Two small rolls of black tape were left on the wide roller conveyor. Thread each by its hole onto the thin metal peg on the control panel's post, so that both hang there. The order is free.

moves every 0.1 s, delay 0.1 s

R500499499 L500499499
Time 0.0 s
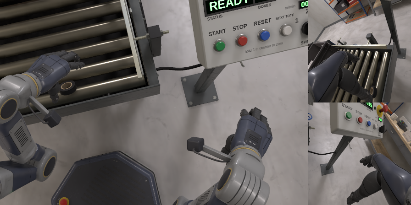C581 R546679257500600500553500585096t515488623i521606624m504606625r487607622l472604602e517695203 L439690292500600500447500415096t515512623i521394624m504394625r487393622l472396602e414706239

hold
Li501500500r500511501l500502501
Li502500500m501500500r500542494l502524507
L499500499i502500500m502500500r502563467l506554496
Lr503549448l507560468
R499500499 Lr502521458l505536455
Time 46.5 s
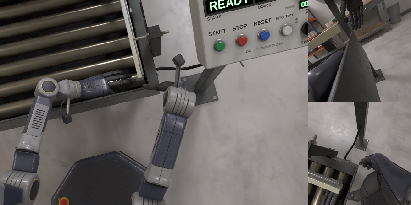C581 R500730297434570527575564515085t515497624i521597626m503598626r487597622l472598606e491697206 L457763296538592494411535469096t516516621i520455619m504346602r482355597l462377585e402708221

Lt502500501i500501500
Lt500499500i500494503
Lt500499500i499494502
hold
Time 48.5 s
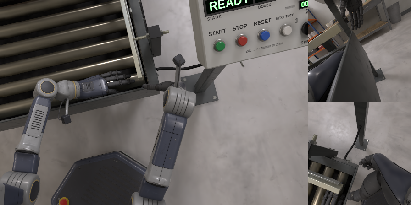C581 R500730297434570527575564515085t515497624i521597626m503598626r487597622l472598606e491697206 L456764295538592495411535470096t516516621i517430625m504346602r482355597l462377585e403708220

L499505499505500499500
L499505499505500500500
L500504498504500500500
L500502498503500500500
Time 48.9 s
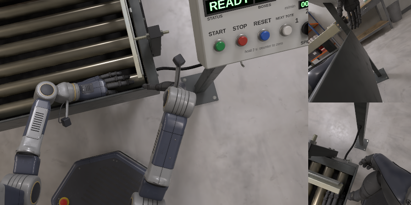C581 R500730297434570527575564515085t515497624i521597626m503598626r487597622l472598606e491697206 L456765296539592501412538472096t516516621i517430625m504346602r482355597l462377585e404708218

hold
hold
L502501499502499500500
L502501500
L503501500502498500500
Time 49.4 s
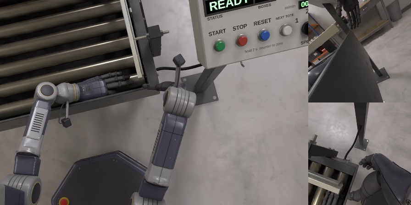C581 R500730297434570527575564515085t515497624i521597626m503598626r487597622l472598606e491697206 L456766296538592503411538473096t517516621i517430625m504346602r482355597l462377585e404708218

L503501500502498500500
L503500500502499500500t499499500i500499501
hold
Li499498500
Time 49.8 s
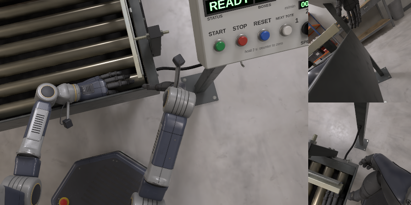C581 R500730297434570527575564515085t515497624i521597626m503598626r487597622l472598606e491697206 L456766297538592505412538472096t517517621i518431625m504346602r482355597l462377585e404708217

Li499498500
Lt498498501i502505500
Li502503500
Lt498499500
Li501501500
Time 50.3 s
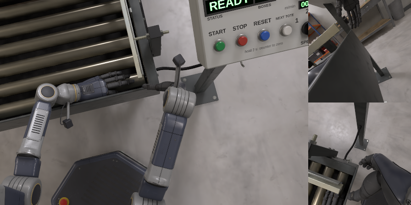C581 R500730297434570527575564515085t515497624i521597626m503598626r487597622l472598606e491697206 L456766297539592505412539472096t518517621i519432626m504346602r482355597l462377585e404708217

hold
Lt498498500
hold
Lt497498501
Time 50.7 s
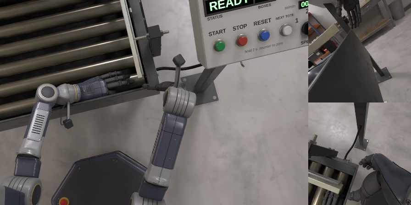C581 R500730297434570527575564515085t515497624i521597626m503598626r487597622l472598606e491697206 L456766297539592505412539472096t521519620i520434626m504346602r482355597l462377585e404708217

hold
hold
L502501499
Lt498499500
hold
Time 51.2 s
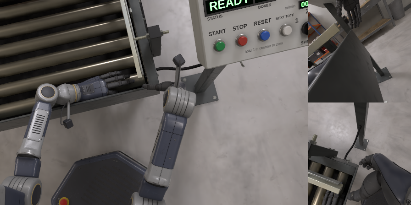C581 R500730297434570527575564515085t515497624i521597626m503598626r487597622l472598606e491697206 L456766297539592506412538472096t519518621i520434626m504346602r482355597l462377585e404708217

Li501503500
Li501508498
hold
Lt498499501i500507498
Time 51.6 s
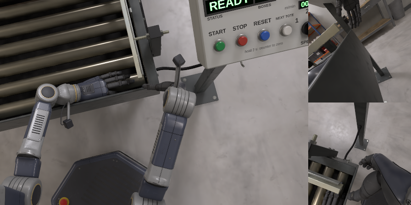C581 R500730297434570527575564515085t515497624i521597626m503598626r487597622l472598606e491697206 L456766297538592505412538472096t521518620i521439625m504346602r482355597l462377585e404708217

Li500507497
Li500507497
Li500507497
Lt499499500i500506497
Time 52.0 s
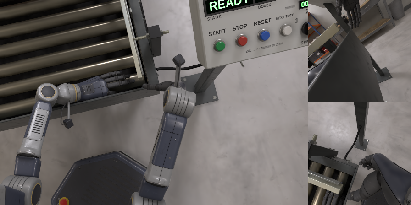C581 R500730297434570527575564515085t515497624i521597626m503598626r487597622l472598606e491697206 L456766297538592506412538472096t519518621i521447622m504346602r482355597l462377585e404708217

Lt497499500i500507497
hold
Li499506497
Li499506497
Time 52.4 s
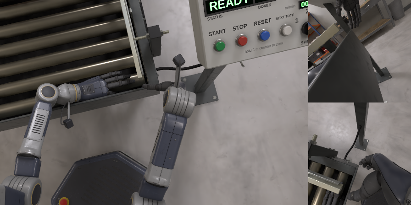C581 R500730297434570527575564515085t515497624i521597626m503598626r487597622l472598606e491697206 L456766297538592505412538472096t519521619i522450620m504346602r482355597l462377585e404708217

Lt498497501
L501500499
L501498498500501500500
L501496497498502499500
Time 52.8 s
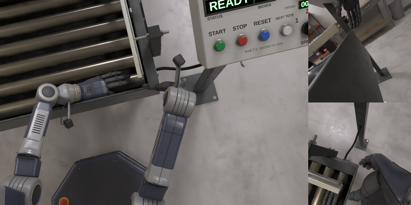C581 R500730297434570527575564515085t515497624i521597626m503598626r487597622l472598606e491697206 L456766297539592505412538472096t519522619i521452620m504346602r482355597l462377585e404708217

L501496498497502498500
L500496498496503498500
L500498498496504499500
L500499499496503499500i499504499
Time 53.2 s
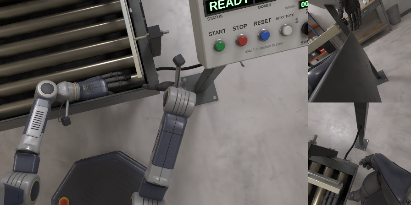C581 R500730297434570527575564515085t515497624i521597626m503598626r487597622l472598606e491697206 L457765295541591498412539474096t518522619i521452620m504346602r482355597l462377585e403708220

L500501500
L500502500i499505498
Lt499497501i499506496
Li499507496
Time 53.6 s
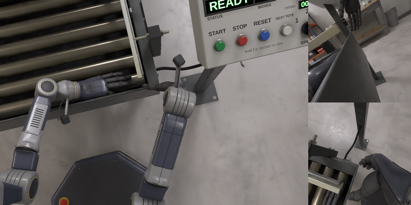C581 R500730297434570527575564515085t515497624i521597626m503598626r487597622l472598606e491697206 L457765295542591495412539474096t517522618i521452620m504346602r482355597l462377585e402708222

hold
L500501501499501499500
hold
L499501501
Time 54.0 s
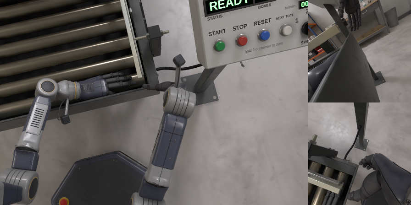C581 R500730297434570527575564515085t515497624i521597626m503598626r487597622l472598606e491697206 L457765295542591494412539474096t517524618i519454619m504346602r482355597l462377585e402708222

Lt500497502i500502499
hold
Lm500500499
hold
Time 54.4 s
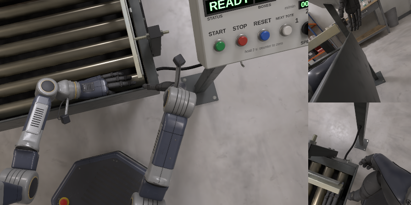C581 R500730297434570527575564515085t515497624i521597626m503598626r487597622l472598606e491697206 L457765295542591494412539474096t517524618i519453620m504346602r482355597l462377585e402708222

Lt499497501m501500500
Lt500498500m500501501
Lm500501501
hold
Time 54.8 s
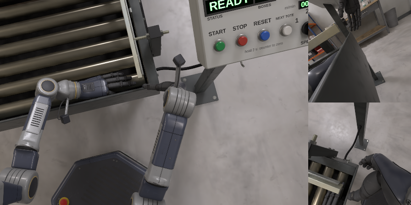C581 R500730297434570527575564515085t515497624i521597626m503598626r487597622l472598606e491697206 L457765295542590494412539474096t517524618i519453620m504347602r482355597l462377585e402708223

L499499502500500500500t500497501m500501501
Lt501500500i500497501
Lt500500501
Lt499500500
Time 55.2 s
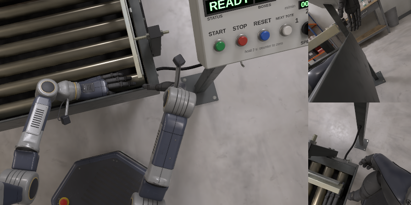C581 R500730297434570527575564515085t515497624i521597626m503598626r487597622l472598606e491697206 L457765295542591495412539474096t517524618i519451620m504348603r482355597l462377585e402708222

Lt500500499i500497501
hold
Lt499500500i500497501
Li499497501
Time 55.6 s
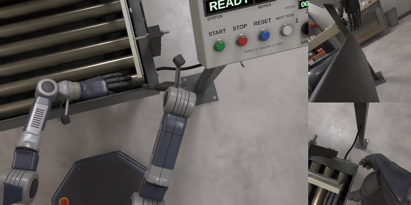C581 R500730297434570527575564515085t515497624i521597626m503598626r487597622l472598606e491697206 L457765295542591495412539474096t517524617i519448621m504348603r482355597l462377585e402708222

hold
L499500501i499497501
hold
Li500497501
hold
Li500498501
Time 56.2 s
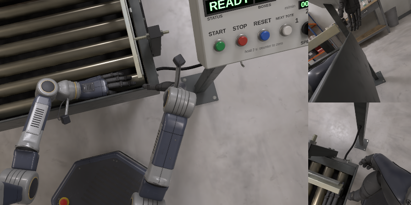C581 R500730297434570527575564515085t515497624i521597626m503598626r487597622l472598606e491697206 L457765295542591495412539474096t517524618i518443623m504348603r482355597l462377585e402708222

Li500498501m500499500
L498500500
L496500501501500500500m500499499
L497501502504498501500
L498502503506497502500
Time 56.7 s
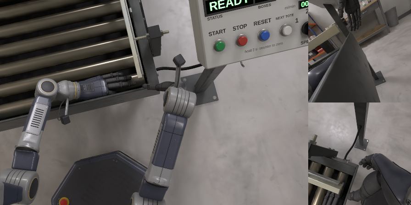C581 R500730297434570527575564515085t515497624i521597626m503598626r487597622l472598606e491697206 L457765295542591495412539474096t517523618i518441624m504347603r482355597l462377585e402708222

L499501503
L500501502502500500500
hold
hold
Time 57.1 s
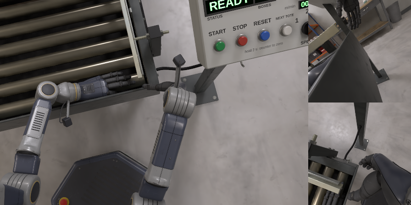C581 R500730297434570527575564515085t515497624i521597626m503598626r487597622l472598606e491697206 L457766296540592502412539473096t519524618i518441624m504347602r482355597l462377585e403708219

Li501503500
Li501507498
Li501507498
Li501507498
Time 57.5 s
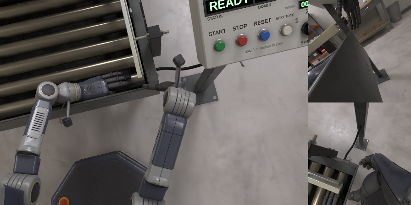C581 R500730297434570527575564515085t515497624i521597626m503598626r487597622l472598606e491697206 L457766296540592502412539473096t519524618i519444624m504347602r482355597l462377585e403708219

Li501507497
Li501506497
Li500506497
Li500506497
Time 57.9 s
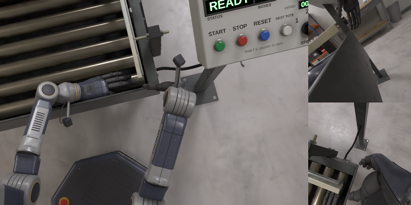C581 R500730297434570527575564515085t515497624i521597626m503598626r487597622l472598606e491697206 L457766296540592502412539473096t519524618i521453620m504347602r482355597l462377585e403708219

Li500506497
Lt498499500i500506496
hold
Li498506496
hold
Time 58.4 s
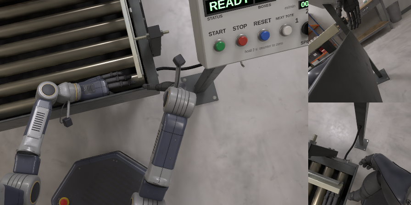C581 R500730297434570527575564515085t515497624i521597626m503598626r487597622l472598606e491697206 L457766296540592502412539473096t520527616i522456618m504347602r482355597l462377585e403708219

L499499501
L499496500500502500500
L499493500500503500500
L499491500
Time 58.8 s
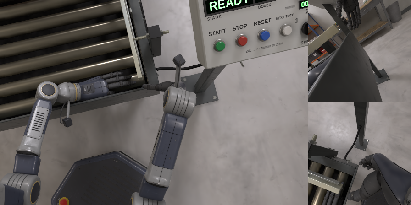C581 R500730297434570527575564515085t515497624i521597626m503598626r487597622l472598606e491697206 L457765296540592501412539474096t520527616i519457618m504347602r482355597l462377585e403708219

L499489500501502499500i501502499
L499488500i501502498
L498488500500501500500
L498488499t499498501i500503498
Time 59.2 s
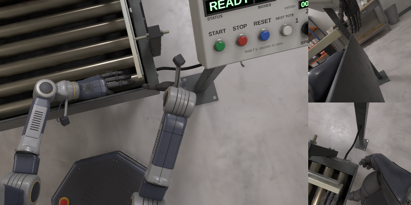C581 R500730297434570527575564515085t515497624i521597626m503598626r487597622l472598606e491697206 L457762296540591501411539476096t518527616i519457618m504347602r482355597l462377585e403708219

L499487499i500505497
L499487499i500506496
L499487498i500502498
L499486498i500500499
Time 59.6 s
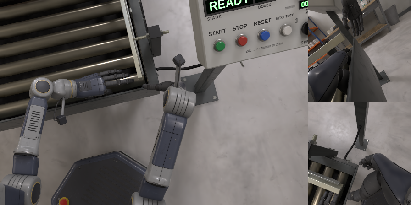C581 R500730297434570527575564515085t515497624i521597626m503598626r487597622l472598606e491697206 L456756296540592501411539477096t518525616i520461614m504347602r482355597l462377585e404708218

L498483498i500499500
L499480497i501497501
L499477498
L498474500i501497501
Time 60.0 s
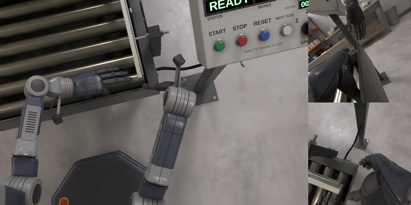C581 R500730297434570526575564515085t515497624i521597626m503598626r487597622l472598606e491697206 L455749296540592500411539476096t518525617i520461613m504347602r482355597l462377585e405708217

L498470503i500499500
L498468504i500501500
L498473503
L498480501
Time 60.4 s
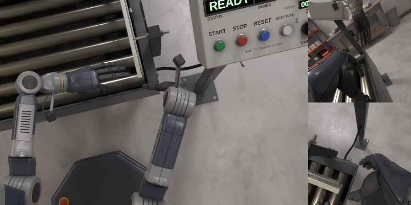C581 R500730297434570526575564515085t515497624i521597626m503598626r487597622l472598606e491697206 L454736297540592501411539477096t518525617i521459614m504347602r482355597l462377585e404708219

L499489500
hold
hold
hold
L497505498t499483507i504455513m500547523r505542524l508517516
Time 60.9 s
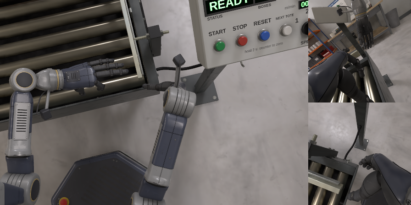C581 R500730297434570527575564515085t515497624i521597626m503598626r487597622l472598606e491697206 L454731298540592500411539477096t518525617i521460614m504347602r482355597l462377585e403708220

L494510496500499500500t500483508i503443513l510521519
L493512495501498500500i499456507
L493512496i495478497m500514502r501510503l503508505
L493513496500499500500t498498501l501503502
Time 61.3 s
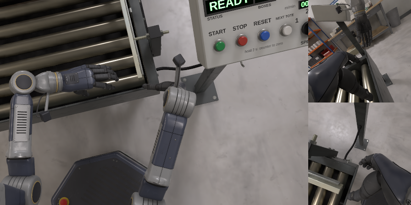C581 R500730297434570527575564515085t515497624i521597626m503598626r487597622l472598606e491697206 L452734297540592501411539475095t517510624i524408628m504392625r487395621l471396602e405708217

L492513496500498500500
L493512496r500501500
L495510496501499501500
L497506498
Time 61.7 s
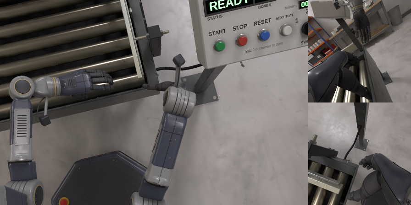C581 R500730297434570527575564515085t515497624i521597626m503598626r487597622l472598606e491697206 L448740295540591503412540474094t516507624i521399625m504398625r487398622l472399604e406708215

hold
hold
hold
Li500501500m500493499r500496500l499496498
Li500506501m500492499r499492498l498498499
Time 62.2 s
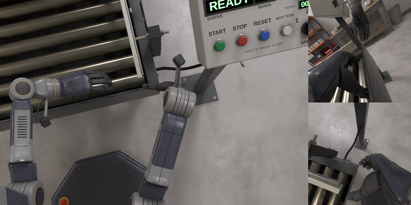C581 R500730297434570527575564515085t515497624i521597626m503598626r487597622l472598606e491697206 L448742295540592503412539473094t515507624i521399625m504398625r487399621l472399604e407708214

Li500506501m500492498r498492498l497498499
Li500506501m500492498r498492498l497498499
Li500504501m500492498r499493497
Li500503500m500492498r499493497l499498499
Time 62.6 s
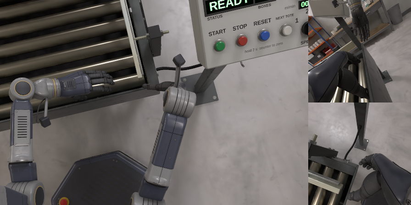C581 R500730297434570527575564515085t515497624i521597626m503598626r487597622l472598606e491697206 L448742295540592503412539474096t515507624i521406626m504388623r485389620l469396602e407708214

Lm500492497r499493497l499498499
Li500501500m500492497r499493497l499498499
Li500503500m500492497r500493496l499498498
Lm500493497r500493496l499498498
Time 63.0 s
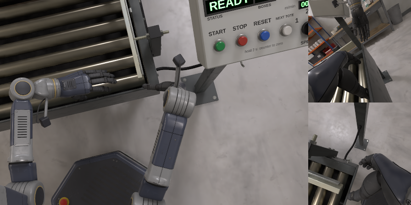C581 R500730297434570527575564515085t515497624i521597626m503598626r487597622l472598606e491697206 L448742295540592503412539474096t515507624i521409626m504379621r484381616l467393601e407708214

Lm500493496r500493496
Li500502500m500493496r499493496l499496497
Lm500499500r500496498l503499499
Lm500494496r499493495l500495496
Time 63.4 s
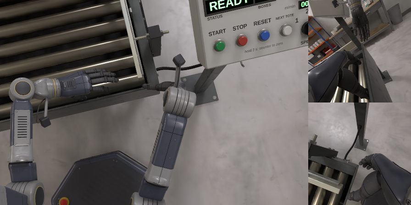C581 R500730297434570527575564515085t515497624i521597626m503598626r487597622l472598606e491697206 L448742295540592503412539474096t515508624i521412626m504369616r484372611l466391599e407708214

Li500501500m500494496r499494495l498496497
Lm500494496r499494495l497495496
Lm500497498r499494494l498497497
Lm500498499r500495495l499497497
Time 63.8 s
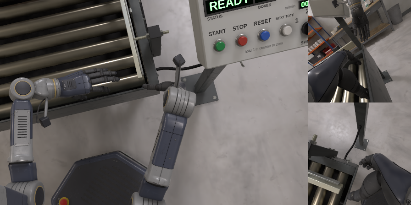C581 R500730297434570527575564515085t515497624i521597626m503598626r487597622l472598606e491697206 L448742295540592503412539474096t515508624i521414626m504361612r483363605l465385594e407708214

Lm500498499r500496496l499497497
Li500501499m500498499l498496496
Lm500498499
Li500501499m500498499r500499499l499497497
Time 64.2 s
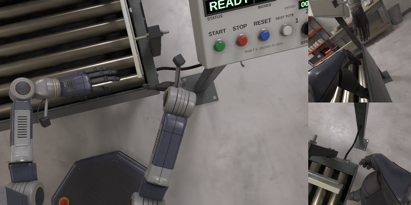C581 R500730297434570527575564515085t515497624i521597626m503598626r487597622l472598606e491697206 L448742295540592503412539474096t515508624i521414626m504359610r483358600l464382591e407708214

Li500502500m500498499l499498497
Li500502500m500498499r500499499
Lm500498499r500499499l499498497
hold
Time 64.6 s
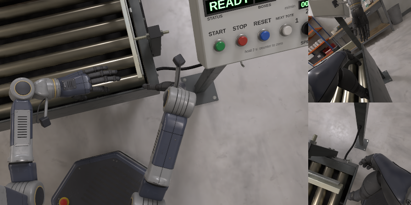C581 R500730297434570527575564515085t515497624i521597626m503598626r487597622l472598606e491697206 L448742295540592503412539474096t515508624i521417626m504356609r483356598l462378586e407708214

Lm500498499r500499499l500499499
Lm500498499
Lm500498499
Lm500498498
Lm500497498
hold
Lm500498498
Lm500497497
hold
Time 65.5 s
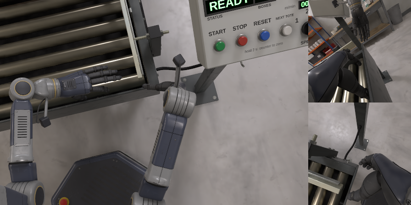C581 R500730297434570527575564515085t515497624i521597626m503598626r487597622l472598606e491697206 L448742295540592503412539474096t515508624i521417625m504349605r483355597l462377585e407708214

hold
L500509498
L500518497
L500521497
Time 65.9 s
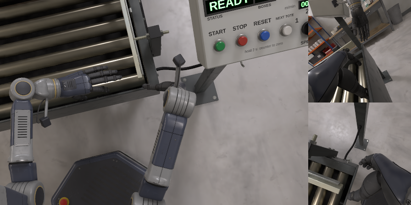C581 R500730297434570527575564515085t515497624i521597626m503598626r487597622l472598606e491697206 L448744295540592503412539474096t515508624i521417625m504347602r483355597l462377585e407708214

L500520498
L501518498
L501517498
L500516497
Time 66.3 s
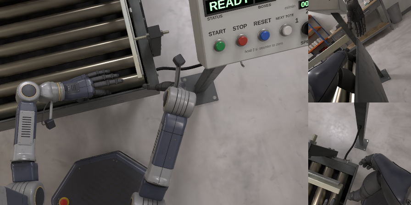C581 R500730297434570527575564515085t515497624i521597626m503598626r487597622l472598606e491697206 L448752294540592503412539473096t515508624i521417625m504347602r483355597l462377585e407708214

L501516497
L501515497
L501514497
L502513498
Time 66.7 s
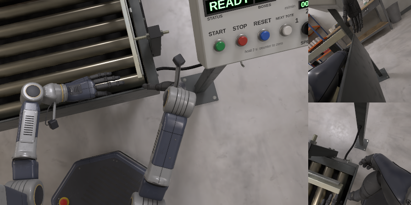C581 R500730297434570527575564515085t515497624i521597626m503598626r487597622l472598606e491697206 L448760294540592502412539474096t515508624i521417625m504347602r483355597l462377585e406708215

L502513498
L503512498
L503509498
L502505498
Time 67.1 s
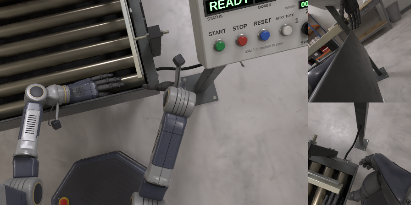C581 R500730297434570527575564515085t515497624i521597626m503598626r487597622l472598606e491697206 L448765294540592502412539474096t515508624i521417625m504347602r483355597l462377585e405708216

hold
hold
L503502498500499500500
L504503498
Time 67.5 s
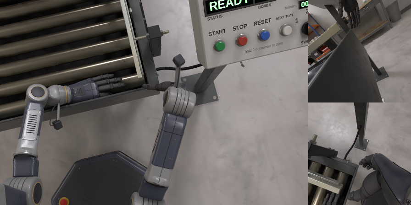C581 R500730297434570527575564515085t515497624i521597626m503598626r487597622l472598606e491697206 L448766294539592502412539473096t516508624i521417625m504347602r483355597l462377585e405708217

L504502498500500499500
Lr500501501
Lr500502502
Lr500502503
